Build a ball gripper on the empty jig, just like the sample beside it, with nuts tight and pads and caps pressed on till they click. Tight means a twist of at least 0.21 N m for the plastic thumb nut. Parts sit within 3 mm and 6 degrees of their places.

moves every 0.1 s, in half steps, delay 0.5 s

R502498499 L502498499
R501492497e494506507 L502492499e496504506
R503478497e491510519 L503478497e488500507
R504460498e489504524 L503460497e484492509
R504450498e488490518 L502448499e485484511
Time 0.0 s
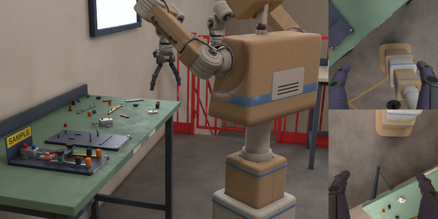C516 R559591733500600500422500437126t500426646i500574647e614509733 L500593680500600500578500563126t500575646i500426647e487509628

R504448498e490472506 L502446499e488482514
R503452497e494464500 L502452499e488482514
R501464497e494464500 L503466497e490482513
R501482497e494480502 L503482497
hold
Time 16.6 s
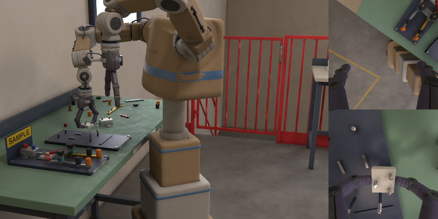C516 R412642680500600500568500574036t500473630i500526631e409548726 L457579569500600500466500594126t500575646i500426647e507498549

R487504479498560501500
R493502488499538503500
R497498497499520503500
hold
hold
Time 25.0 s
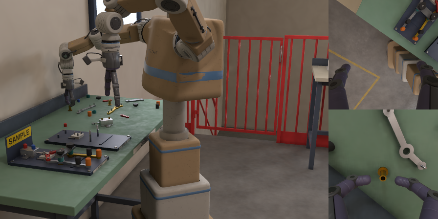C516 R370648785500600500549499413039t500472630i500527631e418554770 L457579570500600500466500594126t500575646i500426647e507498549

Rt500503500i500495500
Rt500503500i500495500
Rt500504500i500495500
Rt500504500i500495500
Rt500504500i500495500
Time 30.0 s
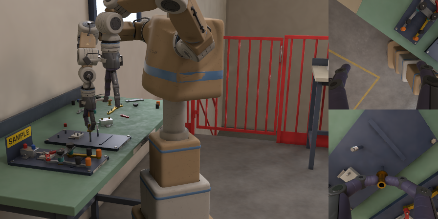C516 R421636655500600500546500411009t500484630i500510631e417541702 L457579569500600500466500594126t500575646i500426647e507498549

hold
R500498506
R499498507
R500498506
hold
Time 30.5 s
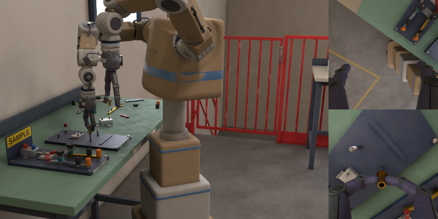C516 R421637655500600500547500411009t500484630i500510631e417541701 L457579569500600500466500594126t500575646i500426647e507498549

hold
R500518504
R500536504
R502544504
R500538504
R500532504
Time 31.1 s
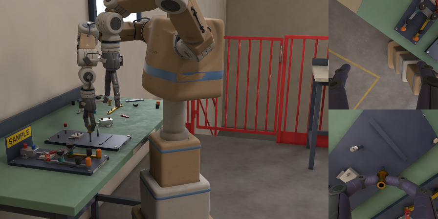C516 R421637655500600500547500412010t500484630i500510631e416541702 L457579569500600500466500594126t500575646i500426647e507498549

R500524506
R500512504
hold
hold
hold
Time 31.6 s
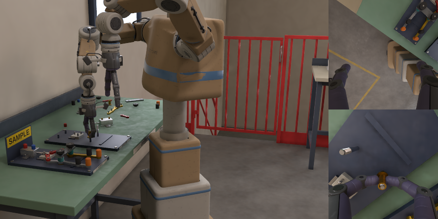C516 R421645655500600500546500411009t500485630i500511631e417548701 L457579569500600500466500594126t500575646i500426647e507498549

R500500504
R500504504
hold
hold
hold
Ri500498499
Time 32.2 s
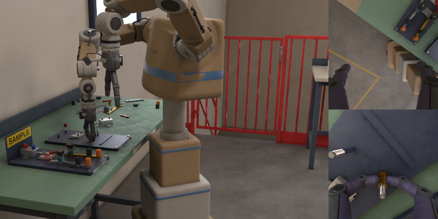C516 R421648655500600500547500412009t500485630i500511631e418549700 L457579569500600500466500594126t500575646i500426647e507498549

R500496504t500500499i500499500
Rt500498500i500502500
R500492504t500495500i500504500
R502476504t500490500i500512499
R502456504t500493500i500513499
R502438506i500509499
R500428511500498500500i500503500
R495446535500496500500e481458532
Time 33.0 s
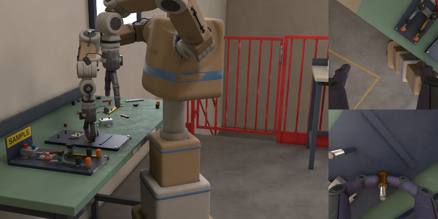C516 R421648655500600500547500411012t500484629i500513631e418549700 L457579569500600500466500594126t500575646i500426647e507498549

R488472564499492498500e476472558
R478492598499488498500i500499500e469484587
R473498622500486500500
R470502636502484499500
R472504635502484499500
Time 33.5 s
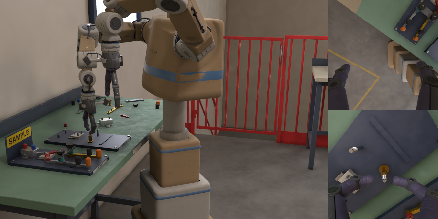C516 R420636656499600500547500412032t500476630i500524630e415540705 L457579569500600500466500594126t500575646i500426647e507498549

R470508636502482499500
R470512636502484499500e507496625
R471514638502484499500e519498622
R470512636500484500500e531506626
R471512638500482500500e543518623
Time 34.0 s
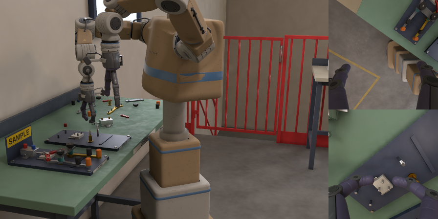C516 R414635684499600499557500418031t500476630i500524630e408537733 L457579569500600500466500594126t500575646i500426647e507498549

R470512636500482500500e552524613
R469514639503484501500e555524601
R470512636503484501500
R470512636501482502500
R471510632500482500500
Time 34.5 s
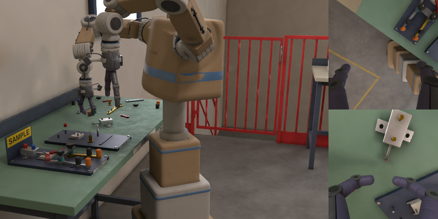C516 R406638718500600499568499427031t500476630i500524630e414538766 L457579569500600500466500594126t500575646i500426647e507498549

R471510633503484501500
R471512633503484501500
R474512624501484502500
R474510615501484502500
R482506586503488501500
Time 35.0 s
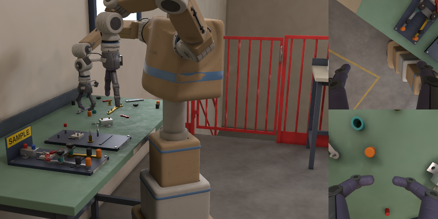C516 R398642753500600499579499438031t500476630i500524630e430542788 L457579570500600500466500594126t500575646i500426647e507498549

R487504553503492503500
R496500521
R500498506
hold
R501496497500500500500
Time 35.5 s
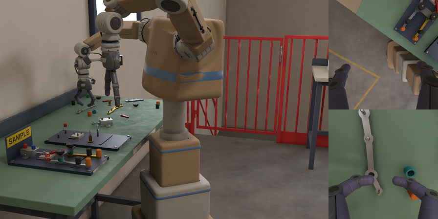C516 R391645783501600499586499448031t500476630i500524630e435544793 L457579570500600500466500594126t500575646i500426647e507498549

hold
hold
R504496498
hold
R504500498t500504500i500495500
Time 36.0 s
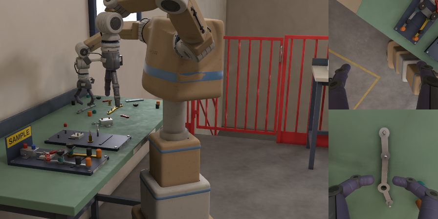C516 R389646790500600500587500451031t500476630i500524630e435544793 L457579570500600500466500594126t500575646i500426647e507498549

R506506493
R506514493t500504500
R505522496t500503500i500495500
R504526498i500495500
R504522498t500502500
R504514498t500503500i500495500
Rt500503500i500495500
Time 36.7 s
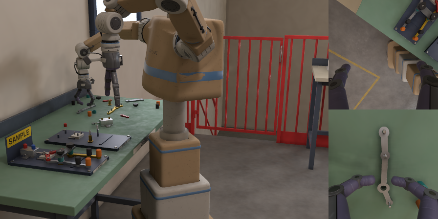C516 R390647789500600500587500451024t500479630i500520630e434545792 L457579570500600500466500594126t500575646i500426647e507498549

Rt500503501
Rt500503501i500496501
Rt500501501i500501501
Rt500500499i500498499
Rt500502498i500495497
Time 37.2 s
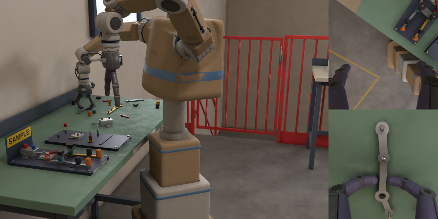C516 R390653789500600500587500451014t500483629i500514630e433547791 L457579570500600500466500594126t500575646i500426647e507498549

R503490497500502500500i500493497
R504470494t500503499
R510444476500508500500t500504499
R519420451500514500500i500494498
R525414420500522500500t500505498
R530422396500530500500i500493497
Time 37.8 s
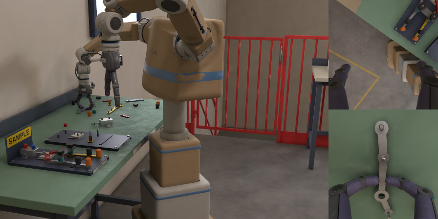C516 R390653789500600500587500451008t500485629i500510629e433547791 L457579570500600500466500594126t500575646i500426647e507498549

R535444381501536497500
R536470374499538498500
R539490371499538498500
R540496373499538498500
R540496373498538496500
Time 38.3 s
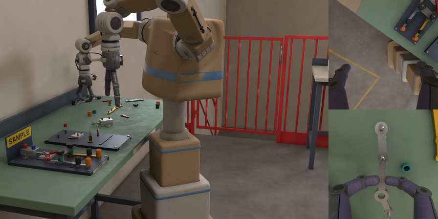C516 R394636774499600500579501438007t500486629i500510630e438542795 L457579570500600500466500594126t500575646i500426647e507498549

R539496371497538499500
R541498370497538499500e433492407 Le494500502
R541498375497538499500e436486394 Le494500502
R540496373499538498500e442488381
R539496375499538498500e455494376
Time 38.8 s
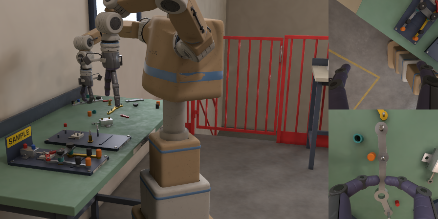C516 R403632743499600501554501416007t500486629i500510630e426541785 L457579570500600500466500594126t500575646i500426647e507498550

R539496375498538501500e465490369 Le496500502
R537496376498538501500e476494371
R537496376498538501500e488504373
R539498375497538499500e499510374
R539498375497538499500e514496368 Le494498502
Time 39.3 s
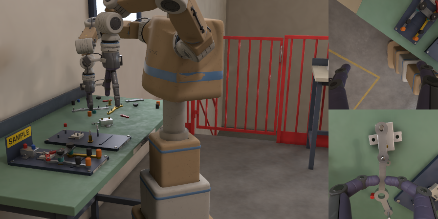C516 R412632710500600501524501403007t500486629i500510630e411539757 L457579569500600500466500594126t500575646i500426647e507498549

R537498376498538501500e525492373
R536500383498536501500
R534504390498534501500
R527508415498528501500
R517506443498518501500
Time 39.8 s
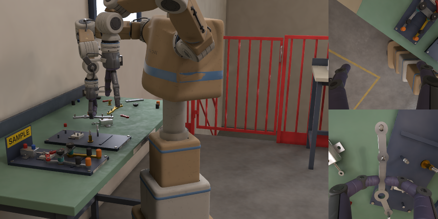C516 R421632678500600500490500400007t500486629i500510630e409538723 L457579569500600500466500594126t500575646i500426647e507497549

R511502469498510501500
hold
hold
hold
hold
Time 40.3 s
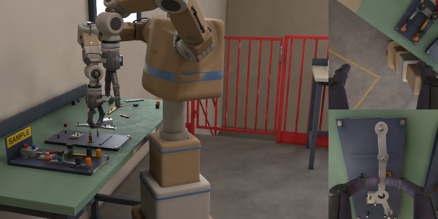C516 R428634653500600501465501406007t500486629i500510630e418541700 L457579569500600500466500594126t500575646i500426647e507498550

R497506503497500497500
R496514506493500494500
R498522505
R500524504
R501522502
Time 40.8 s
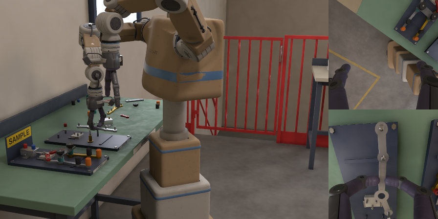C516 R429634651500600500463500407007t500486629i500510630e418542698 L457579569500600500466500594126t500575646i500426647e507498550

R503516501
hold
R502500504
hold
hold
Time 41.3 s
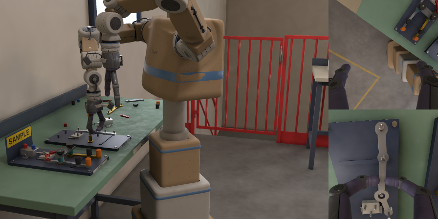C516 R428639652503600497463498407007t500486629i500510630e417545701 L457579569500600500466500594126t500575646i500426647e507498550

R502498504
R502500504
R502502504
R502504504
R503508503
R503510503
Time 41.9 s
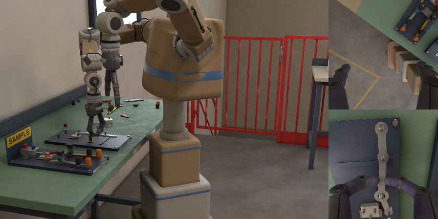C516 R428641651503600497463498407007t500486629i500510630e418547700 L457579569500600500466500594126t500575646i500426647e507498550

R502510504t500504499i500492496
R501508502
R501508502
R501510502
R502510504
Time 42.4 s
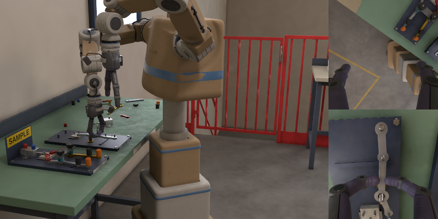C516 R429644652503600497463498407007t500486629i500510630e418549700 L457579569500600500466500594126t500575646i500426647e507498550

R502510504
R502508504
R502508504
R501506502
hold
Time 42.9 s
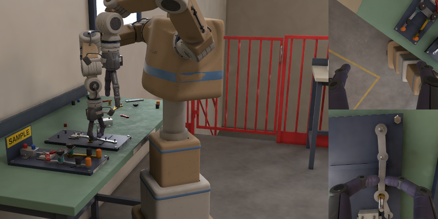C516 R428646651503600497463498407007t500486630i500509630e418550700 L457579569500600500466500594126t500575646i500426647e507498550

hold
Rt500504498i500493496
Rt500502499i500497498
Rt500499500i500500501
R502496504t500498500i500502500
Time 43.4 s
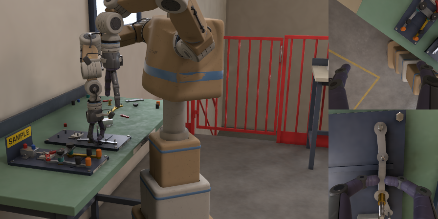C516 R428649652502600497463498407008t500485630i500510630e419552700 L457579569500600500466500594126t500575646i500426647e507498550

R502492504t500496500i500504500
R502480504t500489501i500514499
R501464508t500482501i500522499e494472500
R501440528501492502500t500486501i500518500
R502426551501484502500t500493500
R502438582503472503500
R499462607503464503500
R499484622505458502500t500501499
R498496629504456500500e476482597
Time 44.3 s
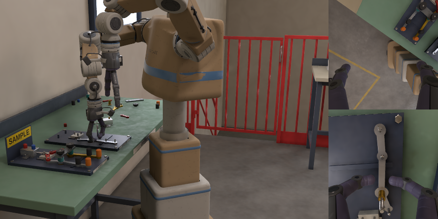C516 R428645652502600497463498407031t500474631i500521630e418550700 L457579569500600500466500594126t500575646i500426647e507498550

R500508630503456501500
R500516630502456499500
R501520632502454499500
R499522628502456499500
R500522619502460499500
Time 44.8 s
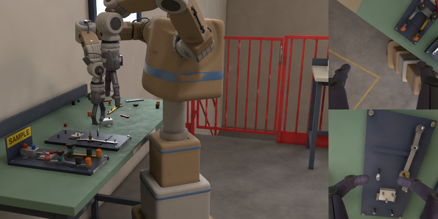C516 R428633676500600499491499400048t500467631i500532630e409539722 L457579569500600500466500594126t500575646i500426647e507498550

R502520603502464499500e524508603
R501514575502474499500
R501508545500484500500
R500502522
hold
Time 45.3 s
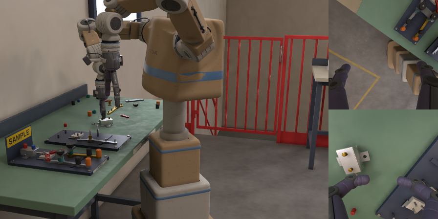C516 R427638708500600499529499404047t500468630i500532630e410541753 L457579569500600500466500594126t500575646i500426647e507498550

hold
R502498499
hold
hold
R502498499
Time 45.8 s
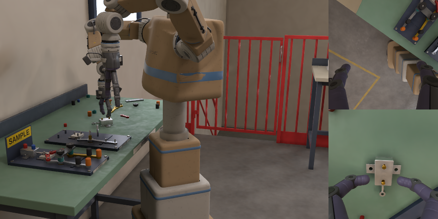C516 R427641722500600499545499411047t500468630i500532630e414542765 L457579569500600500466500594126t500575646i500426647e507498550

hold
R504498498
hold
hold
hold
R502516499t500504500i500495501
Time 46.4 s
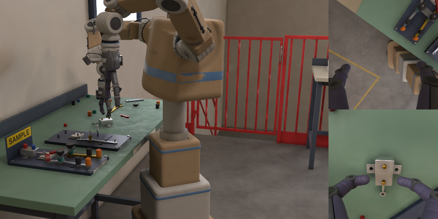C516 R427641722500600500545499411047t500468630i500532630e414542765 L457579569500600500466500594126t500575646i500426647e507498550

R502532499
R501536502i500495500
R501526502501500502500t500506500i500495500
R503512501i500495500
R503502501i500498500
Rt500499499i500497499
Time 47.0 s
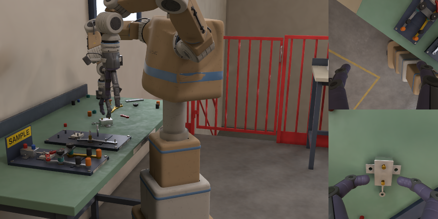C516 R428644721500600500545499410044t500470630i500530631e413545764 L457579569500600500466500594126t500575646i500426647e507498550

Rt500501498i500494497
Rt500504497i500490495
Ri500491496
R502494499t500506498i500491497
R499478498500496500500
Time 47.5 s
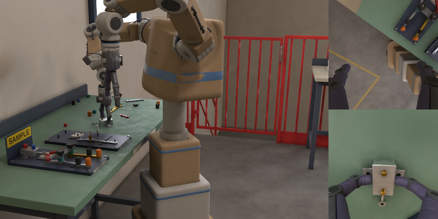C516 R427648722500600500545500411035t500475631i500526631e413547763 L457579569500600500466500594126t500575646i500426647e507498550

R495458493500490500500
R483444479500472500500t500506498i500491497
R472442464500450500500
R459460450500426500500
R448480437500410500500
R444494433500404500500
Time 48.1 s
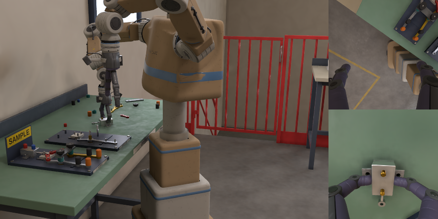C516 R427647722500600500545500411033t500474629i500524630e413547763 L457579569500600500466500594126t500575646i500426647e507498550

R441496432500400500500
R444496433501400502500
R444496433499398503500e492488425
R444496433499400503500e495484426
R442496433498398501500e500488422
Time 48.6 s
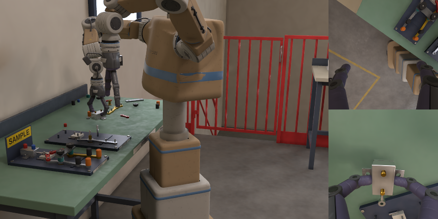C516 R417637710500600500587500450033t500475630i500524630e410539753 L457579569500600500466500594126t500575646i500426647e507498550

R442498433498400501500e505492418
R442500435499400503500
R447502440499406503500e510512424
R453502444499416503500e512522430
R468506459498438501500e510526446
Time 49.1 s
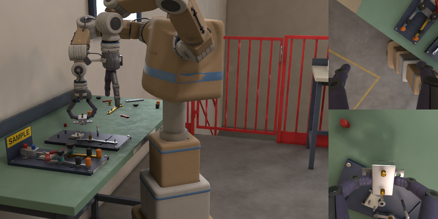C516 R404637694500600500596499527033t500475630i500524630e408536738 L457579569500600500466500594126t500575646i500426647e507498550

R480504478499460503500e508520466
R490500491499480503500
hold
hold
R503496503
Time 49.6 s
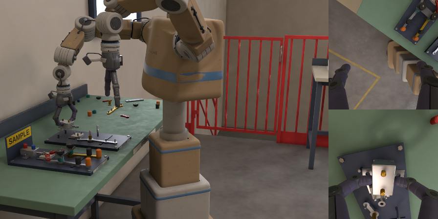C516 R388638676501600500540500592033t500475630i500524630e411538716 L457579569500600500466500594126t500575646i500426647e507498550

hold
R502500506
R503506507497502499500
R502510506
R502508504
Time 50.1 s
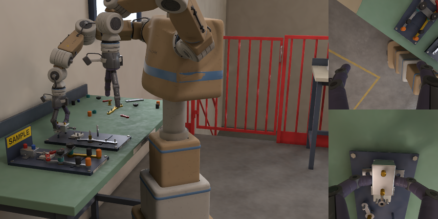C516 R386639674500600500527500596033t500475630i500524630e411540714 L457579569500600500466500594126t500575646i500426647e507498549

R503508503
R503508503
R503510503
R502508504
R503508501
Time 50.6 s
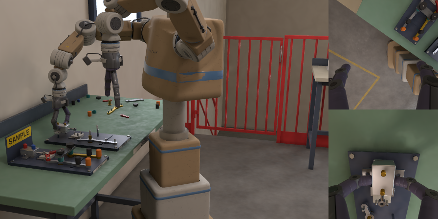C516 R386641675500600499528501596033t500475630i500524630e411541715 L457579569500600500466500594126t500575646i500426647e507498549

R503508501
R503508503
hold
hold
Rt500505498i500492497
